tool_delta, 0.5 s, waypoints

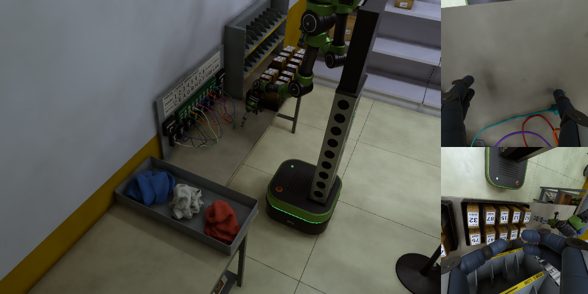R 528 1123 2241, -31 88 -35, -21 -43 -88, 22, tips 0 -20 130, 12 18 131, -12 19 130. L 197 1455 1905, -7 99 14, -60 7 -80, 126, tips 0 75 145, 12 -74 146, -12 -74 146. Base. Camera 1490, 1 67 74, 100 -1 0

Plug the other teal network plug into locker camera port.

R500500500500500500499t500500500i500500500m500500500 L477560473481516483500t500500500i500499500m500499500 B500500500
